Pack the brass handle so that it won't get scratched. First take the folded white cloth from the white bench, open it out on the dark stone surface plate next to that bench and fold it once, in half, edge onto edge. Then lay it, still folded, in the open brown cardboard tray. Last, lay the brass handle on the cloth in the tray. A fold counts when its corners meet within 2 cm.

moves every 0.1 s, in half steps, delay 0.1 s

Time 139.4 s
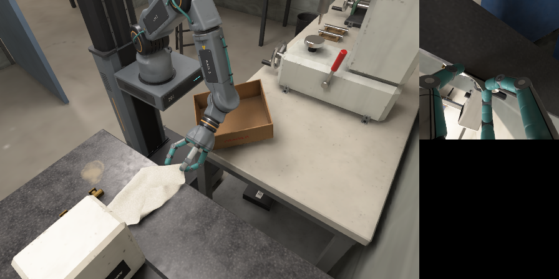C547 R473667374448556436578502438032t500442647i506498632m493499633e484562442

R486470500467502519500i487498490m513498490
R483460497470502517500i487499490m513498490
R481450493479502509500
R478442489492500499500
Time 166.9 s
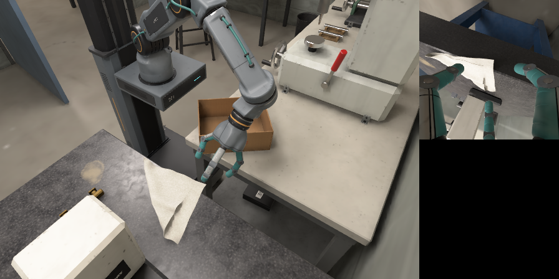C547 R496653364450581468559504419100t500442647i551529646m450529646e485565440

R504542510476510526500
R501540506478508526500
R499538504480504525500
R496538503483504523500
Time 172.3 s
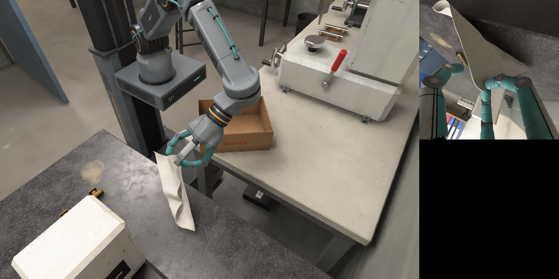C547 R476636355439570463552500415033t500442647i507498632m494497632e477560439

R468426491511500480500
R470430491511500482500
R475438494510500484500
R483460497
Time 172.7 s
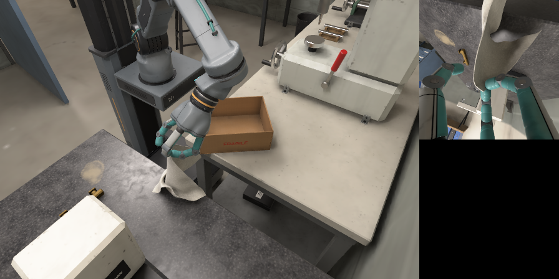C547 R471624354448579468552500415033t500442647i507498632m494497632e470554441

hold
hold
hold
hold
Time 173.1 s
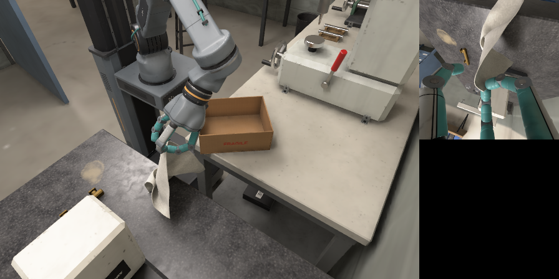C547 R470621353450581469552500415033t500442647i507498632m494497632e467552441

hold
hold
hold
hold
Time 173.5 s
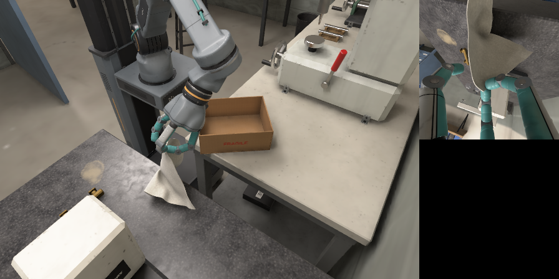C547 R470621353450581469552500415033t500442647i507498632m494497632e467552441

hold
hold
hold
hold
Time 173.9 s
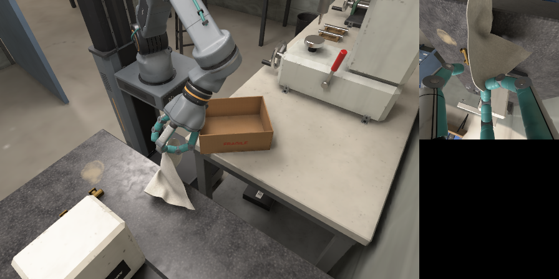C547 R470621353450581469552500415033t500442647i507498632m494497632e467552441

hold
hold
hold
hold
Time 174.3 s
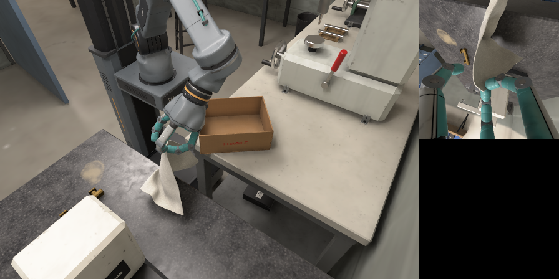C547 R470621353450581469552500415033t500442647i507498632m494497632e467552441

hold
hold
hold
hold
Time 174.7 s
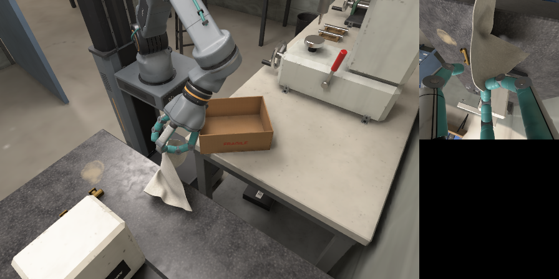C547 R470621353450581469552500415033t500442647i507498632m494497632e467552441

hold
hold
hold
hold
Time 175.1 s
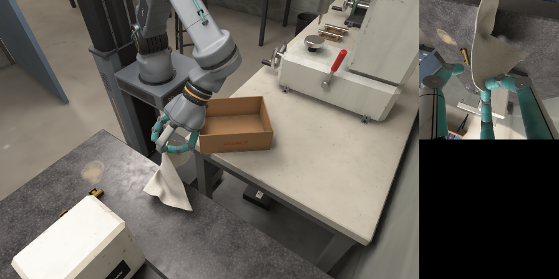C547 R470621353450581469552500415033t500442647i507498632m494497632e467552441

hold
hold
hold
hold
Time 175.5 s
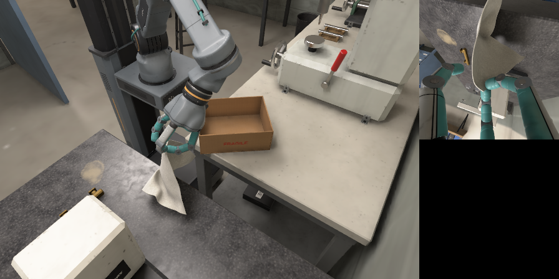C547 R470621353450581469552500415033t500442647i507498632m494497632e467552441

hold
hold
hold
hold
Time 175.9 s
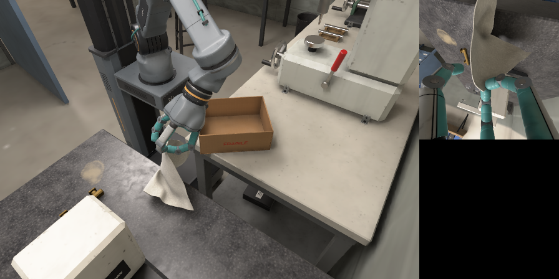C547 R470621353450581469552500415033t500442647i507498632m494497632e467552441

hold
hold
hold
hold
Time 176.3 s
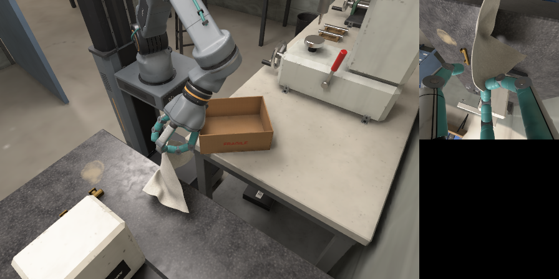C547 R470621353450581469552500415033t500442647i507498632m494497632e467552441

hold
hold
hold
hold
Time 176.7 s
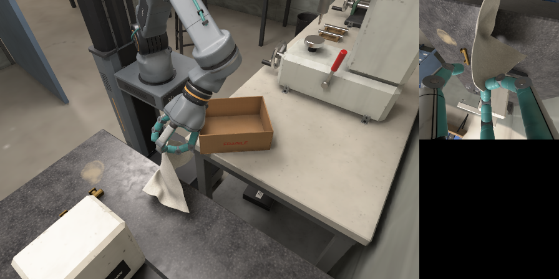C547 R470621353450581469552500415033t500442647i507498632m494497632e467552441

hold
R494476503503496495500
R489454506507492491500
R483434509510488484500
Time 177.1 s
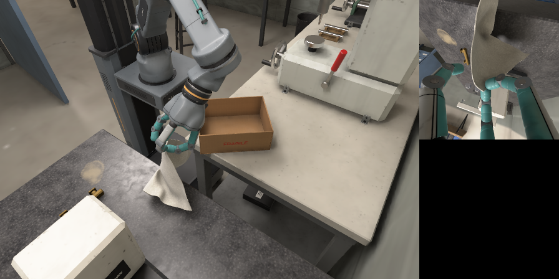C547 R470619353451582470553500415033t500442647i507498632m494497632e467552442

R482426513513486482500
R482424513513486482500
R484424513513486482500
R486426514513486482500
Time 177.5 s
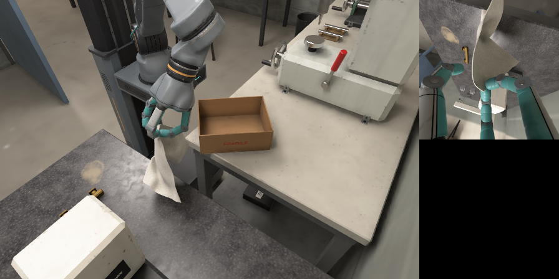C547 R467608355461588472559500419033t500442647i507498632m494497632e462547445

R486428516515484481500
R489430518515484481500
R489434518516484483500
R491438518514486486500
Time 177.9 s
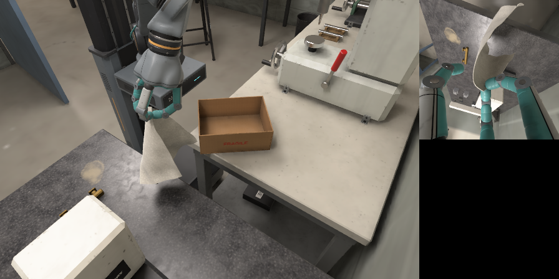C547 R465596358473593477566500425033t500442647i507498632m494497632e457545446

R492448515512488486500
R494464513
hold
R499492504
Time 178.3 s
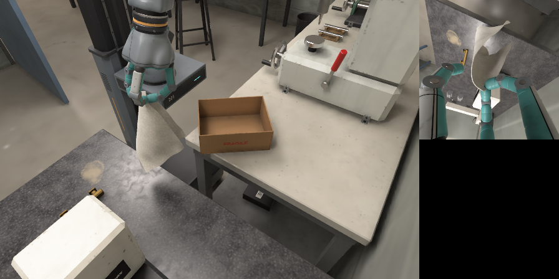C547 R464589360481596481571500429033t500442647i507498632m494497632e454545446

R500496502502500500500
R500498500
hold
hold
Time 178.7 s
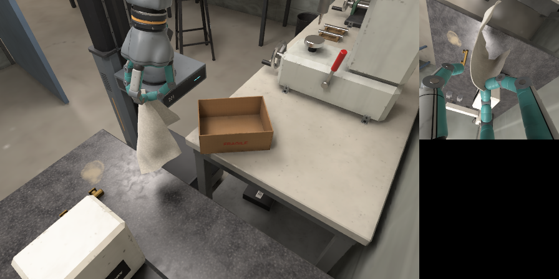C547 R464588360481597482571500429033t500442647i507498632m494497632e454545446

hold
hold
hold
R514502512504492497500
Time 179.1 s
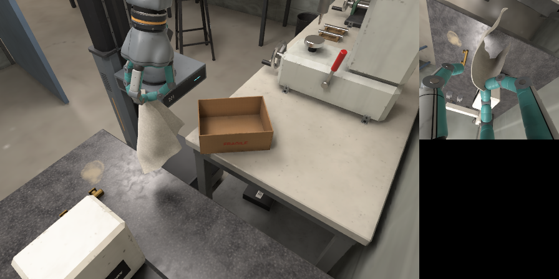C547 R464588360481597482571500429033t500442647i507498632m494497632e454545445

R530506524507482495500
R546510535511474492500
R555514542515470492500m514499490
R558514544517468491500
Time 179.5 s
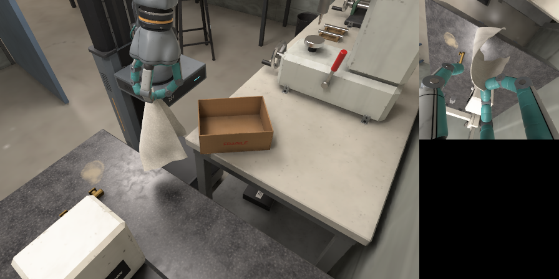C547 R470590364486598484577501437033t500442647i507498632m494497632e455544447

R559516543517466489500
R558520544517466489500
R553530538517468489500m514499490
R541550528515470492500
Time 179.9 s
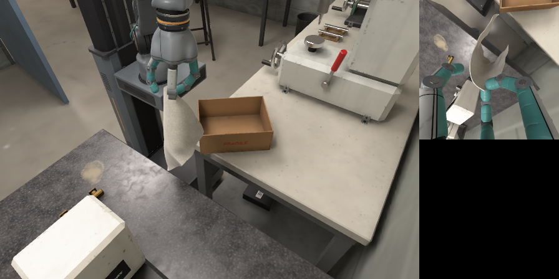C547 R479593371493599491588502452033t500442647i507498632m494497632e456543449

R531568517511474492500
R515582506509478494500
R506588499507482495500
R497592492505486495500
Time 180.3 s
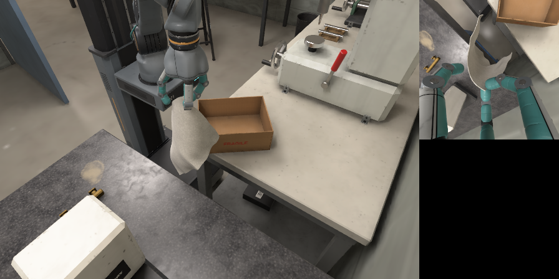C547 R484604374498600497594501466033t500442647i507498632m494497632e458543450

R492590487503488495500m514499490
R485586482503490495500
R480582477505492495500
R473576470505494495500
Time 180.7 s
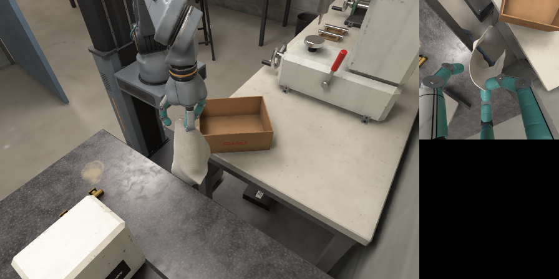C547 R483619372500600500596500473033t500442647i507498632m494497632e457545446

R468570467506496497500
R464564463505498495500
R462560462505500495500
R459556460505502495500
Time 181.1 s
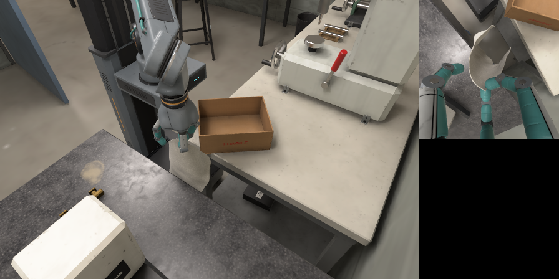C547 R478631366503600504597498475033t500442647i507498632m494497632e456551439

R457552458503504495500
R453548459503506495500
R451544457503506495500
R449542457503508495500
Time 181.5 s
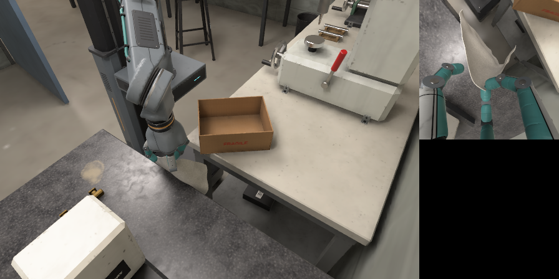C547 R471640359505600506596497472033t500442647i507498632m494497632e453557431

R449540457504508497500
R449538457504508497500
R449538457503508495500
R451536461503508495500
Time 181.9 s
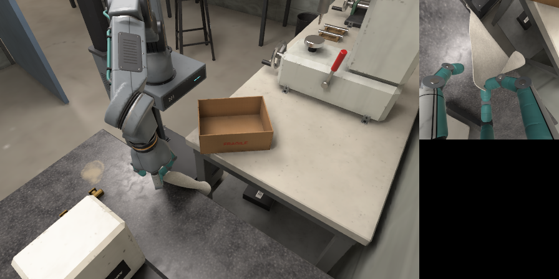C547 R463647352508599508595495468033t500442647i507498632m494497632e448565424

R456532466501508496500
R470522476
hold
hold
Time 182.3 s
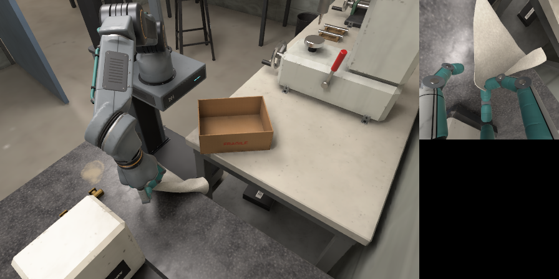C547 R456652347510599509593494464033t500442647i507498632m494497632e444573418

R500498500500500500500
hold
R500498502
hold
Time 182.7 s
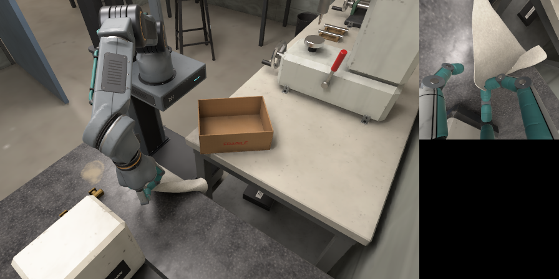C547 R456652346510599509593494464033t500442647i507498632m494497632e444574418

hold
hold
hold
hold
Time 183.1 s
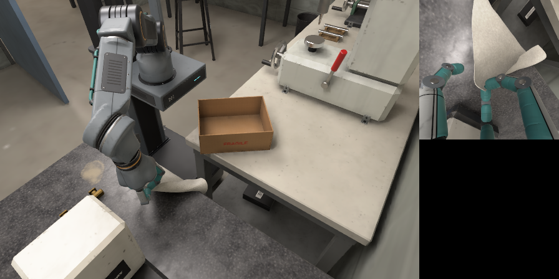C547 R456652346510599509593494464033t500442647i507498632m494497632e444574418

hold
R502498502
hold
hold
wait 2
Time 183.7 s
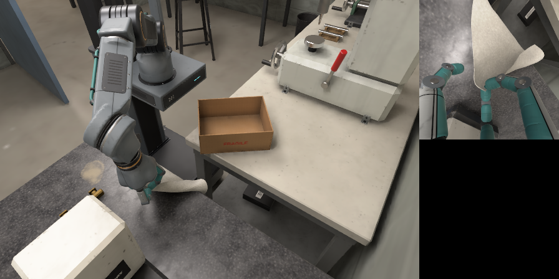C547 R456652346510599509593494464033t500442647i507498632m494497632e444574418

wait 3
R504498501500506500500
R508500499500514502500
R514502498500520502500
R516504498500522502500
R516504498500524502500
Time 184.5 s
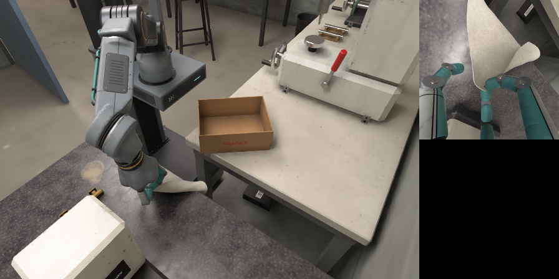C547 R457652346510599509591494459033t500442647i507498632m494497631e444575417

R516504498500524502500
R517504495502524502500
R517504495502524502500
R518504497500524502500
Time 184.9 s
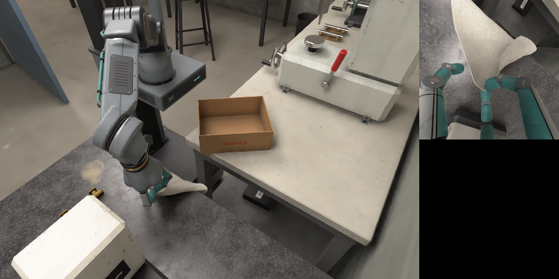C547 R460653345510599508585496447033t500442647i507498632m494497632e446575417

R518504497500524502500
R518504497500524502500
R517504495500524502500
R515504496500524502500
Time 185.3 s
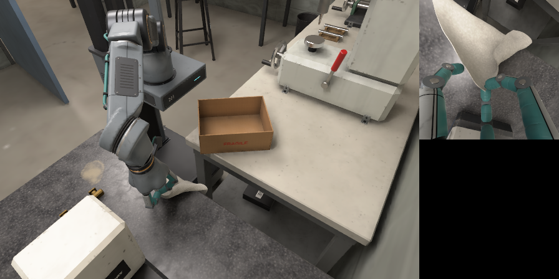C547 R463654345510599507577497436033t500442647i507498632m494497631e447577417

R516504498500524502500
R516506498500524502500
R518504497500524502500
R518504497500524502500
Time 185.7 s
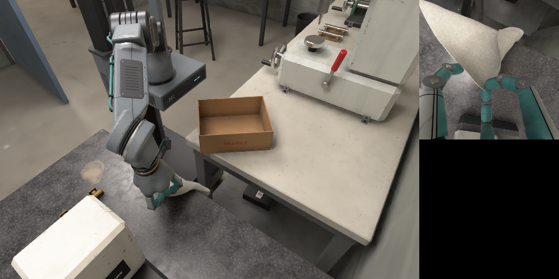C547 R466655344510599506567498426033t500442647i507498632m494497631e449578416

R518504497500524500500
R517504495500524500500
R515504496500524502500
R515504496500524502500
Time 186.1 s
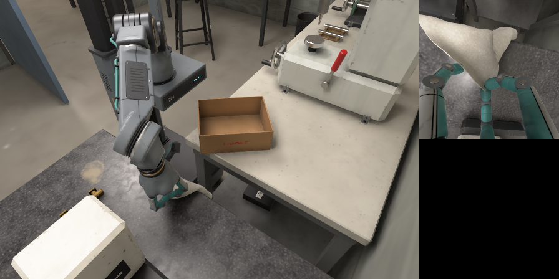C547 R469656343510599505556499417033t500442647i507497632m494497631e450579416

R516504498500524502500
R516504498500522502500
R514504498500520502500
R510502498
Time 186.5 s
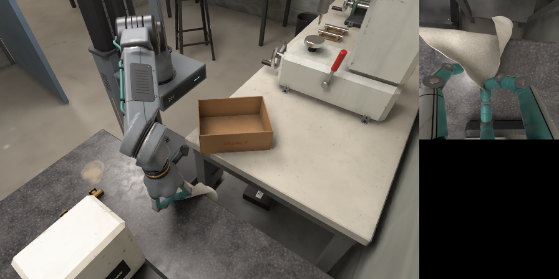C547 R471657342509599504545500410033t500442647i507497631m494497631e452580416

hold
hold
hold
hold
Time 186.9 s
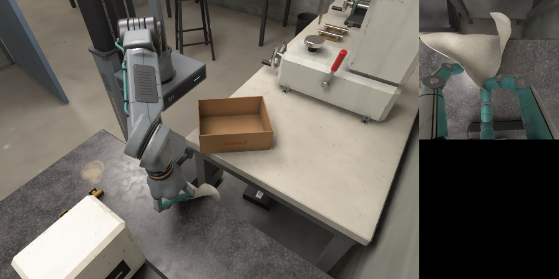C547 R472658342509600504540500408033t500442647i507497631m494497631e453581415

hold
hold
hold
R495496505503498493500
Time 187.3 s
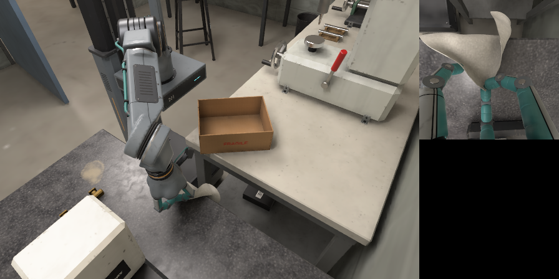C547 R472658342509600504540500408033t500442647i507497631m494497631e453581415

R489492510506494487500
R484488513507492481500
R482486515507490479500
R482486515508490476500
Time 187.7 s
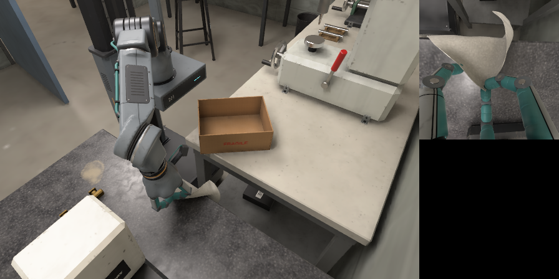C547 R471657343516598507542500409033t500442647i507497632m494497631e450581415

R482488515508490476500
R482488515508490476500
R482488515508488476500
R482488515508488476500
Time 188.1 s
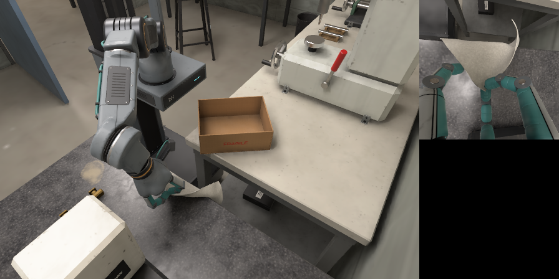C547 R468655345528595513547498412033t500442647i507497632m494497631e445580414

R482488515508490476500
R482488515508490476500
R480488515510490476500
R482488515510488476500i486500490
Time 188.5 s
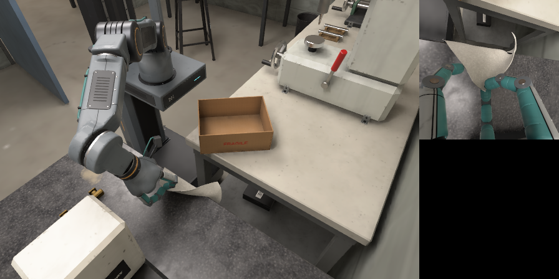C547 R466653348539590519552496415033t500442647i507497631m494497631e440582413

R482488513508488476500m513499490
R482488515508490476500
R482488515508490476500
R482488515508490476500
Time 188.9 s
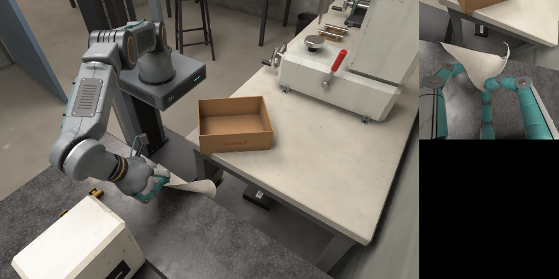C547 R463651350549583527557493418033t500442647i507496631m494497631e435587411

R482488515508490476500
R484490515509490478500
R488490512507492481500
R491492509506494487500
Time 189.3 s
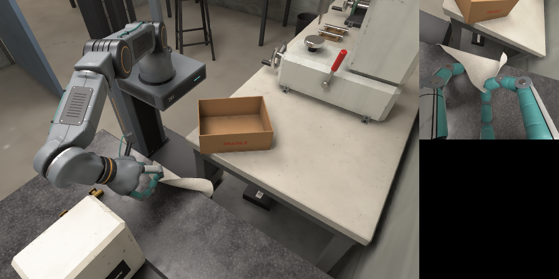C547 R460649352558575533560489421033t500442647i507497631m494497631e430592410

Rm513499491
hold
hold
hold
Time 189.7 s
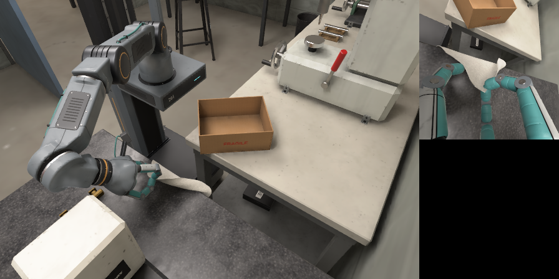C547 R460649353560572536561488422033t500442647i507497631m494497631e429595409

hold
hold
hold
R487504496497500505500
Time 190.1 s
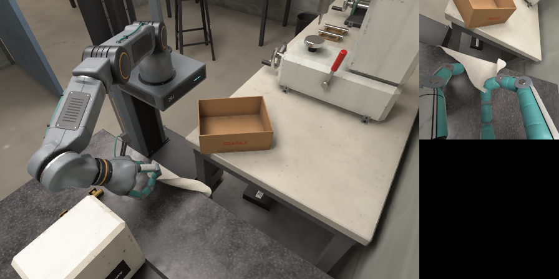C547 R460649353560571536561488422033t500442647i507497631m494497631e429596409

R476508490492502511500
R465510485488504516500
R461510484486504516500
R459512482487504518500
